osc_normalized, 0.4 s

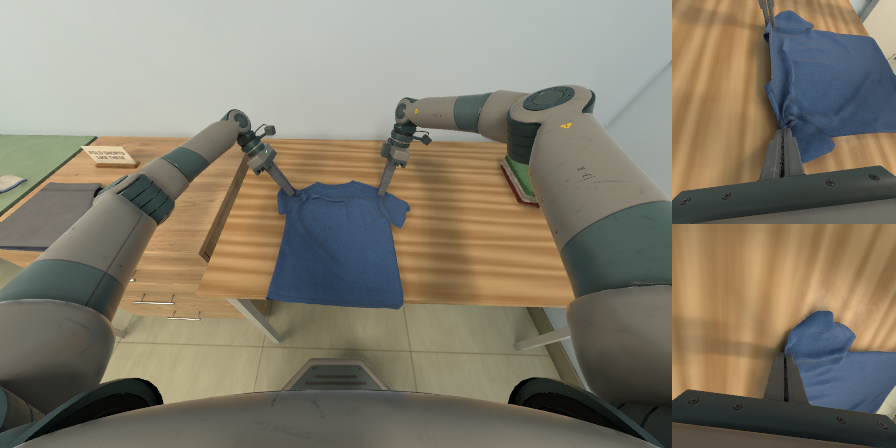R 714 -161 21, -25 21 -94, -97 0 26, 3. L 714 160 21, -21 -53 -82, -97 0 25, 3. Base. Head 0 52. Camera 133 0 574, 62 0 -79, 0 -100 0

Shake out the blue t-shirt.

[0.000, 0.000, 0.000, 0.000, 0.000, 0.000, 1.00, 0.007, 0.012, 0.055, -0.003, 0.001, 0.000, 0.47, 0.000, 0.000, 0.000, 0.000, 0.000]
